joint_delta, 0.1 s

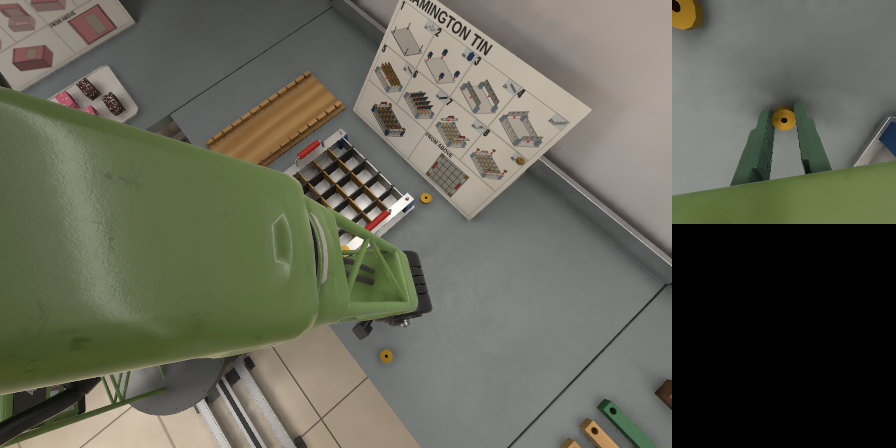R joints 8 53 105 -1 22 -55, 848 -113 861, 0 0 -100, -74 67 -1, 24. Torso joints 755. Base. Camera 781 -144 1556, 3 32 -95, 95 -30 -7

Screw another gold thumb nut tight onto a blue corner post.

R500497501500502500490 B500500500
